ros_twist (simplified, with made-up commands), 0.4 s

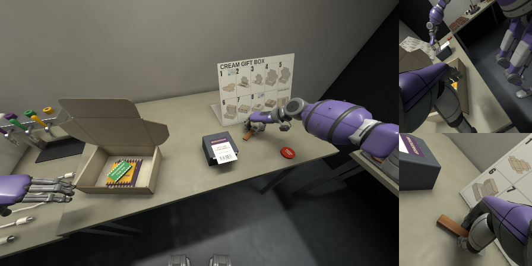R 593 -260 18, 2 3 -100, 65 76 4, 20, tips 16 30 123, 20 64 125, 4 65 124, -13 67 122. L 240 418 133, 0 0 -100, -26 97 0, 96, tips 15 22 117, 21 -116 118, 4 -117 119, -12 -118 116. Base. Head 0 50. Camera 160 0 520, 64 0 -77, 0 -100 0

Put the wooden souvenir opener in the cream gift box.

right_twist: {linear: {x: 0.002, y: -0.002, z: 0.095}, angular: {x: 0.00, y: 0.00, z: 0.00}}
right_gripper: {position: 0.004}
right_thumb: {thumb_x: 0.000, thumb_y: 0.009, thumb_z: -0.004}
right_index: {index_x: 0.000, index_y: -0.008, index_z: -0.001}
right_middle: {middle_x: 0.000, middle_y: -0.006, middle_z: 0.000}
right_ring: {ring_x: 0.002, ring_y: 0.000, ring_z: -0.001}
left_twist: {linear: {x: 0.000, y: 0.000, z: 0.000}, angular: {x: 0.00, y: 0.00, z: 0.00}}
left_gripper: {position: 0.096}
left_thumb: {thumb_x: 0.000, thumb_y: 0.000, thumb_z: 0.000}
left_index: {index_x: 0.000, index_y: 0.000, index_z: 0.000}
left_middle: {middle_x: 0.000, middle_y: 0.000, middle_z: 0.000}
left_ring: {ring_x: 0.000, ring_y: 0.000, ring_z: 0.000}
cmd_vel: {linear: {x: 0.000, y: 0.000}, angular: {z: 0.000}}
head: {pan: 0.00, tilt: 0.00}
